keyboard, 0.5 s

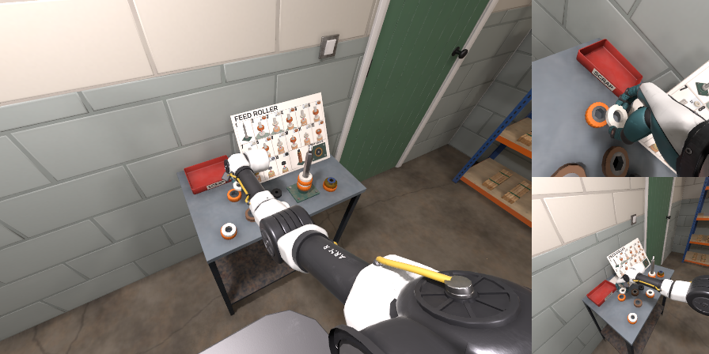R -105 694 612, -1 100 0, -59 0 80, 42, tips 15 18 124, 23 75 125, 6 76 125, -11 42 56, -22 42 51. Base. Head -26 46. Camera 753, 0 73 68, 100 0 0

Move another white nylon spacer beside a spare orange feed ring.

> a20 f21 s16 x15 thumb 0 -2 1 index 0 1 0 middle 0 1 0
